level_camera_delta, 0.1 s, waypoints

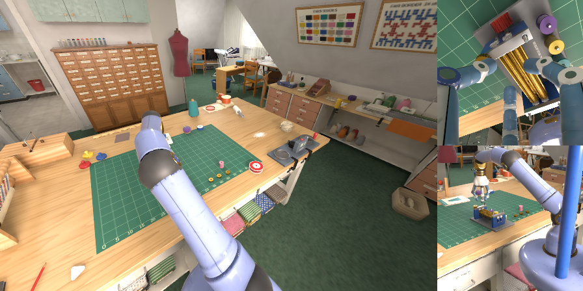R -262 547 567, 0 100 0, 90 0 -44, 38, tips 0 -27 147, 23 13 146, -23 13 147. Camera 689, 0 60 80, 100 0 0

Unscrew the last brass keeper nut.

R482500498500519500499t500500500i500500500m499499500
